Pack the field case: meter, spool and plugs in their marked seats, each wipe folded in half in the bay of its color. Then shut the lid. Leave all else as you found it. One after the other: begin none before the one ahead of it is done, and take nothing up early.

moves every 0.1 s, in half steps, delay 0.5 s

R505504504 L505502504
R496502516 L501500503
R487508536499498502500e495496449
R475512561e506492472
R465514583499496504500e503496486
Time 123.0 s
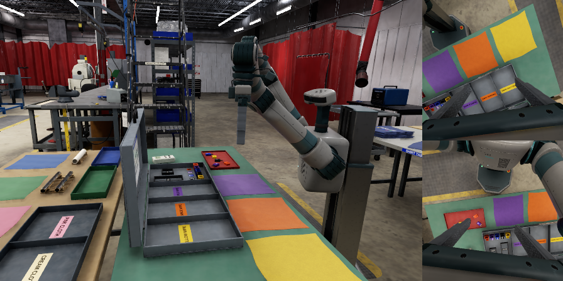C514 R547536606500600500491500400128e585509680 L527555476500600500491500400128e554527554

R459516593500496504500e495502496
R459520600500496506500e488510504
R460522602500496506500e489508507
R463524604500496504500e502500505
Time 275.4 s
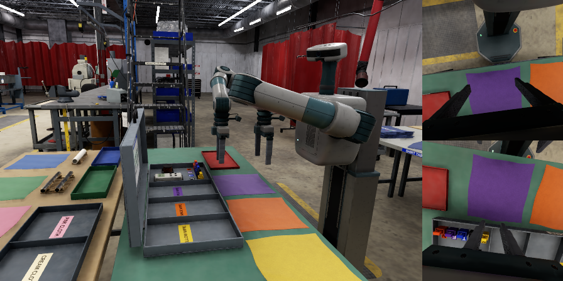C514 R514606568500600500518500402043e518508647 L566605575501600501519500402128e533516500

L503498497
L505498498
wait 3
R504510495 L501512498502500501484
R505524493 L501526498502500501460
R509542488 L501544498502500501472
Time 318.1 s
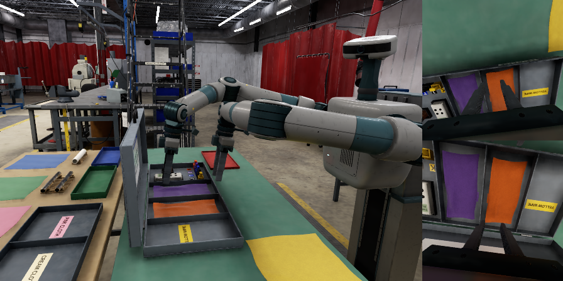C514 R460605500485599497518500402044e522520569 L510604510485599497519500402045e541530431

R600502454501500492500 L595502452501500492497
R598502453501500492500 L597504453501500492500
R598504455501500492500 L598504453501500492500
R596506455501500492500 L598506453501500492500
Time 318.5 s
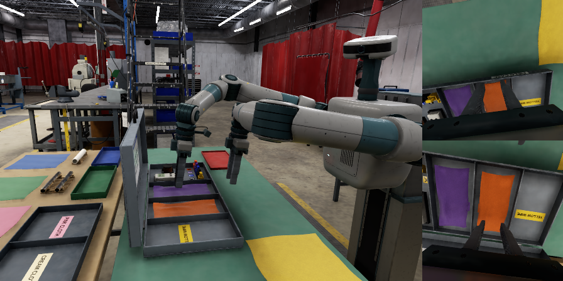C514 R474605494487599498519501402044e522518568 L525605503488599498519501402045e542529422

R596504455501500492500 L600506454501502492500
R598504453501500492500e502492456 L598506453501502492500
R598502455501498492500 L597506453499500491505
R590504459 L589504456499500491500
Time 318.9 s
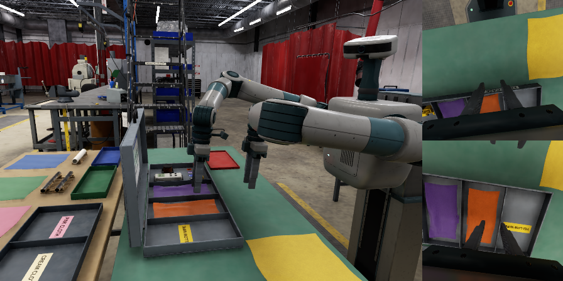C514 R491606485491600499519500402044e523514564 L541605494491600499519501402046e544528412

R578504463500500494500 L579504461
R562504470 L562502470500500494497e510502474
R546502479501500496500 L544500478e509498482
R528500487 L526498488
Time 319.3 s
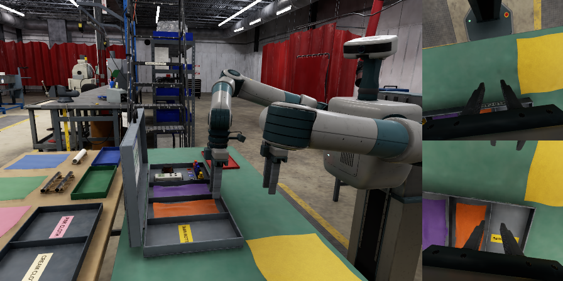C514 R508607477496600500519500402044e523513558 L558606486495600500518501402046e546529405

hold
hold
hold
hold
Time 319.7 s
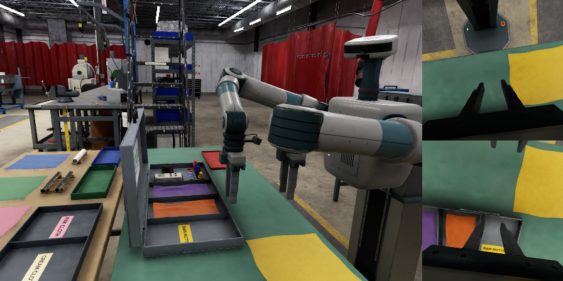C514 R521608471499600500519500402044e524511551 L571607479499600500518501402048e548530400

hold
hold
hold
R501498503 L501500503
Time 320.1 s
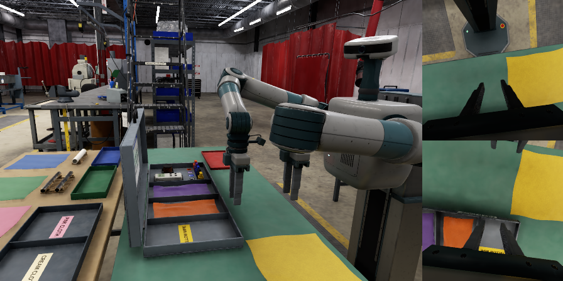C514 R523608469499600501519501402044e524511549 L573607478500600500518500402048e549529399

R500500504 L502500505
hold
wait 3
B499503500
B497513500
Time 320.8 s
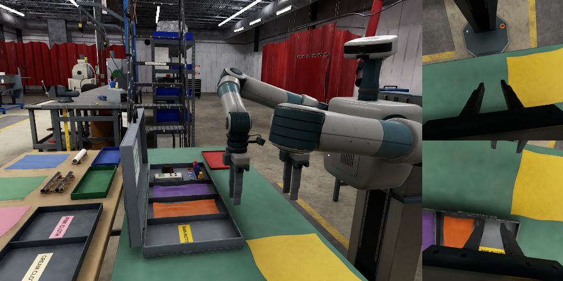C514 R523608470499600500519501402044e524511549 L573607479500600500518500402048e548529399

B495527500
R505496493500500500500 B493540500
B490551501
B488557501
B488559500
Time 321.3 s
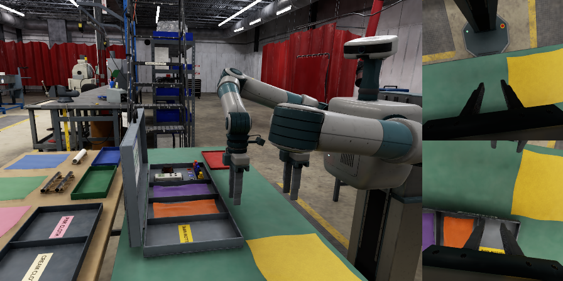C514 R523609470499600500519500402044e524511549 L573607479500600500518500402048e549529399

B489557500
B490552500
L499500502 B492543501
B494531501
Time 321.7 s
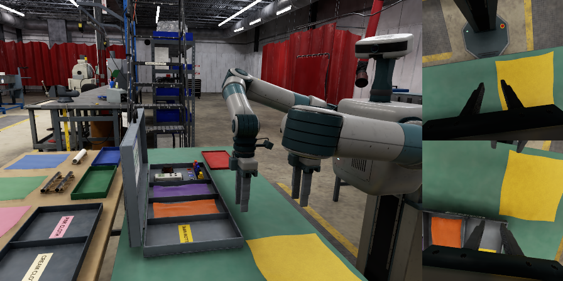C514 R529608455500600500520500402044e530511534 L579607464500600500519500402048e555529383

B497517500
hold
hold
hold
